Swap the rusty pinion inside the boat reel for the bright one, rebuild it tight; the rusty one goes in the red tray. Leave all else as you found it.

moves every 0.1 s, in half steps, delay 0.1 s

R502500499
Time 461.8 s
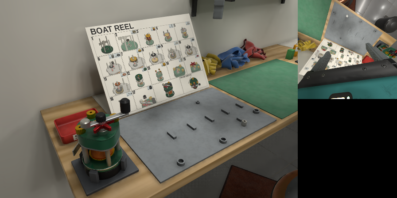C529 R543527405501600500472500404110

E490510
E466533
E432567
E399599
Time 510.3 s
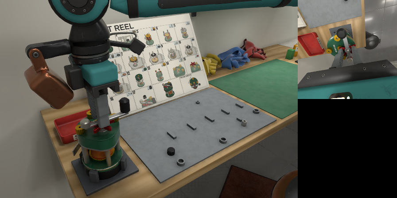C529 R475568346500600501556500417026

hold
hold
R502496504
R502488504500500500494
R502480504
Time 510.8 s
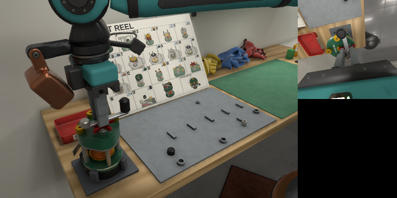C529 R475568346501600500556500417017

R502474504
R502474504
R502474504
R502480504
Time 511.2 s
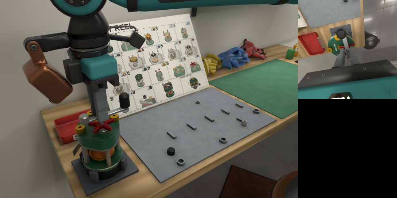C529 R475565346501600500556500417017

hold
R503494499
hold
hold
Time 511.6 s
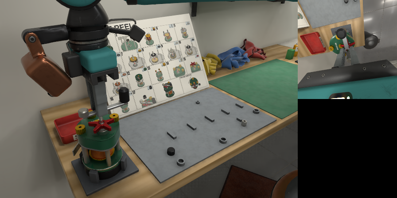C529 R475562346501600501556500417017

hold
R507490504
R518482510
R540482520
R565488532
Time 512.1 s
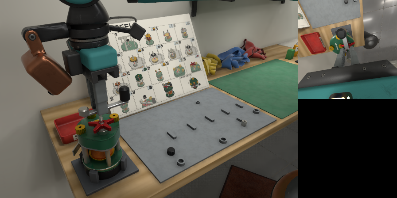C529 R476561347501600501556500417017

R592494543499502502500
R611496553
R626498560
R631500563
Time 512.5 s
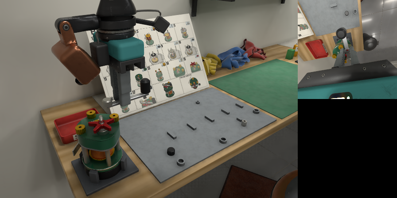C529 R488559352500600500555500417017

R634504565501502498500
R634508565
R628524563
R618542558
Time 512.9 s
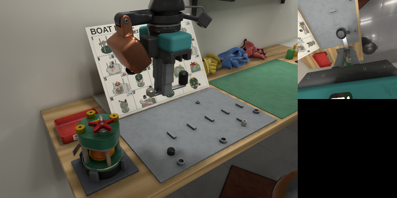C529 R512560364500600500555500416017

R595574548500502500500
R571602534
R548628522
R530640512
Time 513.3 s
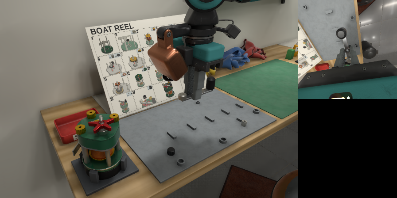C529 R527572372500600500554500416017

R516640505
R503630502
R499604502
R499574502
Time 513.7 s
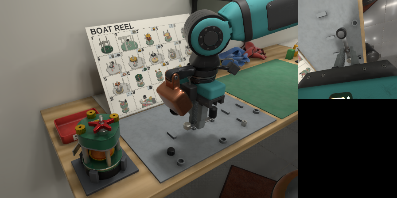C529 R529592373501600500554500416017

R502548501
R503530502
R503520502
hold
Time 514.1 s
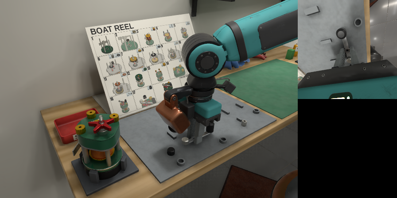C529 R529603373500600500554500416017

hold
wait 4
R501500498
hold
hold
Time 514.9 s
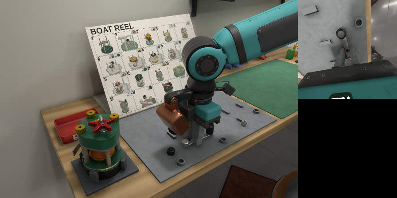C529 R529604373500600500554500416017

hold
R502500501500500500515
R502500501500500500513
hold
hold
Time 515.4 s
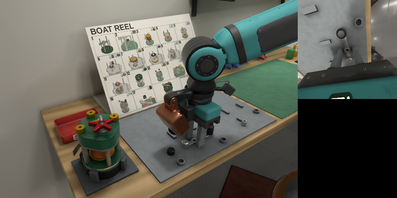C529 R529604373500600500554500416030

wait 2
R503484499
R501462498
R501426498
R499396497
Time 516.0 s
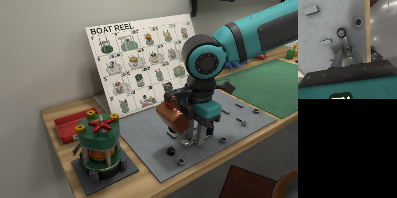C529 R529602373500600500554500416030

R498370499
R498358499500504500503
R493362496500516500500
R486372491500534500509
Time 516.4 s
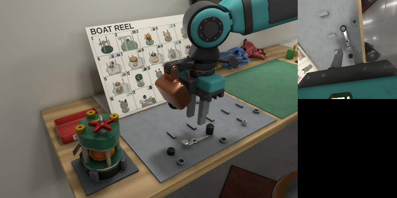C529 R528582372500600500554500416032

R470392484500558500500
R453414477500582500509
R437444468500606500500
R427470464500622500509
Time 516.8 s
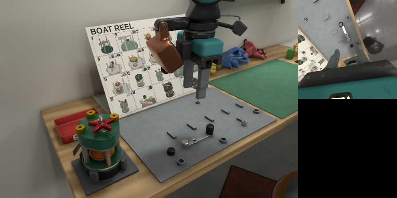C529 R523562369500600500522500402050

R423486461500632500500
R418496461500636500507
R417500460500636500500
R417504461500636500500
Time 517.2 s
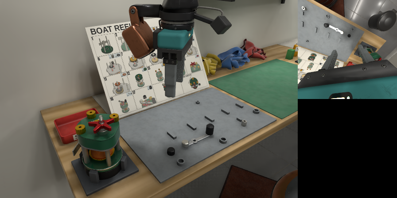C529 R510559363500600500451500413066

R418504460500636500500
R418502458499636501500
R420502458499638502500
R420502458499638502500
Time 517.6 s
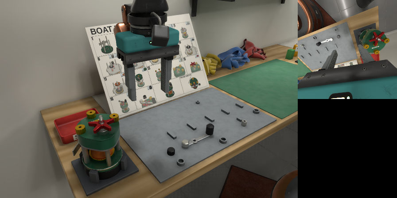C529 R495559356500600500404500472066

R420502459500636500500
R421500461500634500500
R431500466500620500500
R444502471498600501500
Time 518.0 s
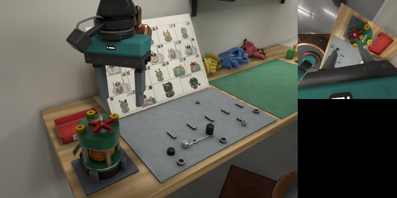C529 R483559350500600500408500539066

R463512479498568501500
R478520487498542501500
R491520495
hold
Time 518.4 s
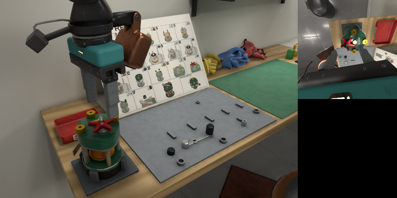C529 R475561346500600500435500576066

hold
hold
R503510500500486500503
R502520497500474500496
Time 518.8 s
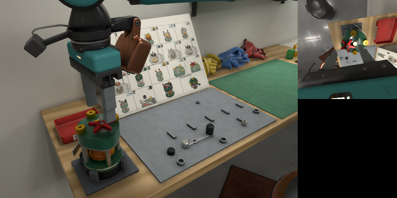C529 R475562345499600500438500578066

R504530495500466500500
R505534497500466500495
R504532499500476500500
R504528502
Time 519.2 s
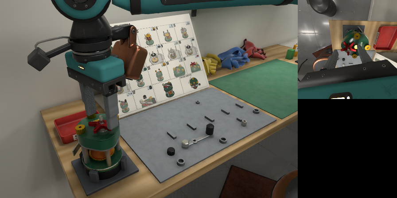C529 R475567345500600500425500566059

R503520503
hold
hold
hold
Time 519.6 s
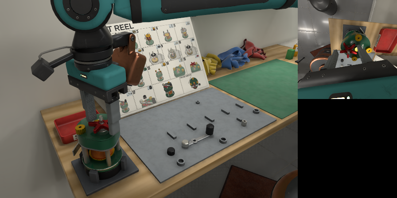C529 R475570345500600500423500563059

hold
hold
R503500500500500500480
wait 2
R501500502
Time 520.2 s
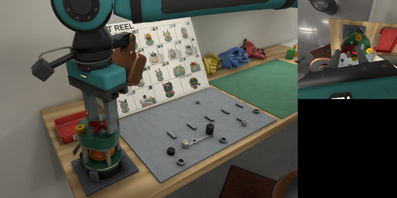C529 R475570345500600500423500563046

R503500503500476500500
R503498503500432500493
R504498505500390500500
R505498504500366500500
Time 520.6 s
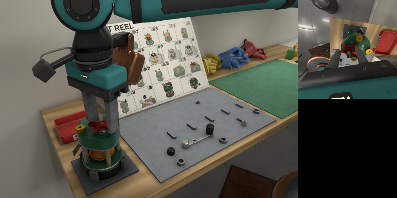C529 R475570345500600500412500547046

R504498505500358500500
R503498505500356500500
R502498506500356500500
R501498506500356500500
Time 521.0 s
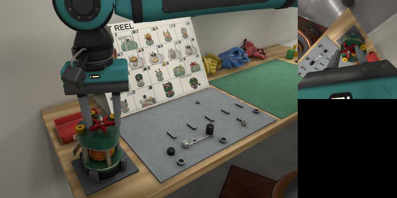C529 R476570345500600500402500480046

R499498506500356500500
R497498505500356500500
R497498503500356500500
R497498502500356500504
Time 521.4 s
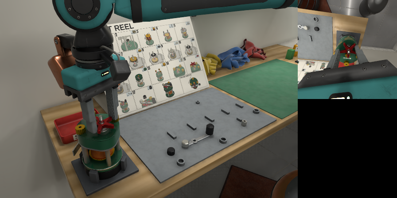C529 R476570346500600500448500415046

R496498501500356500500
R496498501500356500500
R496498500500356500500
R497498497500356500500
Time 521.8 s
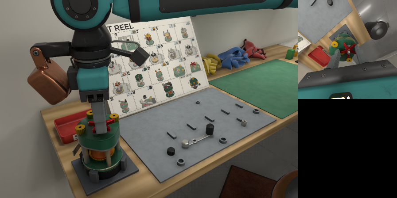C529 R475570347500600501527501404046

R497498496500356500500
R498498496500356500500
R499498496500356500500
R500498496500356500500
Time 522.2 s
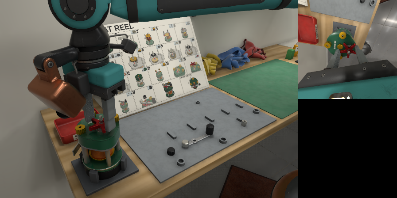C529 R474570347500600501593500463046

R501498496500356500500
R502498496500356500500
R503498494500356500500
R504498495500356500500
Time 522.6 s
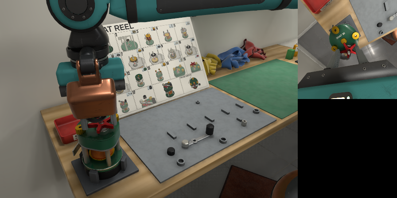C529 R474570346500600500594500533046

R505498496500356500500
R506498497500356500500
R506498498500380500500
R504498500501424502500
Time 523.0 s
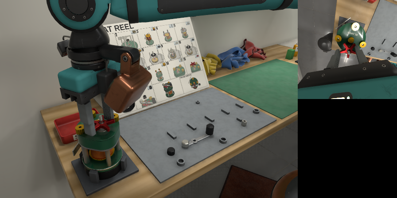C529 R474570345500600500531500595046

hold
hold
hold
hold
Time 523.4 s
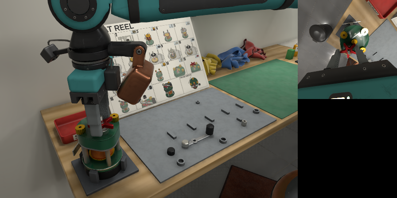C529 R474570345500600500508500600046

R500498500500500500518
hold
hold
hold
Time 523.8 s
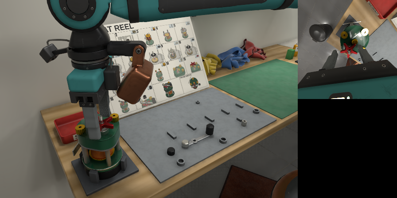C529 R474570345500600500508500600064

R504500502500508502500
R502498506500544502500
R503498510500588500500
R503498510500620500500
